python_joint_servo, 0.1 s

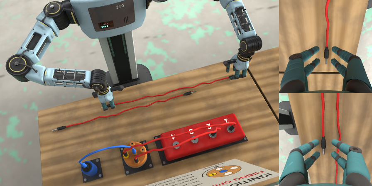R joints 83 46 -100 119 77 -77 78, 390 -126 854, 2 3 -100, 100 -5 2, 30, tips 19 -23 131, 19 23 131, -19 23 131, -19 -23 131. L joints 42 85 -55 86 90 -75 -2, 415 525 851, 2 -5 -100, -100 3 -2, 30, tips 19 23 131, 19 -23 131, -19 -23 131, -19 23 131. Torso joints 680. Base. Camera 907 -48 1878, -45 7 -89, 27 96 -6
right.servo_j([1.451, 0.805, -1.751, 2.084, 1.348, -1.343, 1.362])
right.gripper.move(0.030)
right.move_thumb(0.019, -0.023, 0.131)
right.move_index(0.019, 0.023, 0.131)
right.move_middle(-0.019, 0.023, 0.131)
right.move_ring(-0.019, -0.023, 0.131)
left.servo_j([0.735, 1.488, -0.967, 1.509, 1.568, -1.315, -0.032])
left.gripper.move(0.030)
left.move_thumb(0.019, 0.023, 0.131)
left.move_index(0.019, -0.023, 0.131)
left.move_middle(-0.019, -0.023, 0.131)
left.move_ring(-0.019, 0.023, 0.131)
torso.move(0.680)
base.move(0.000, 0.000, 0.000)

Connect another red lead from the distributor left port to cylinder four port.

right.servo_j([1.443, 0.774, -1.761, 2.072, 1.352, -1.364, 1.365])
right.move_index(0.019, 0.022, 0.131)
right.move_middle(-0.019, 0.022, 0.131)
left.servo_j([0.729, 1.481, -0.976, 1.499, 1.524, -1.323, -0.037])
left.move_middle(-0.019, -0.022, 0.131)
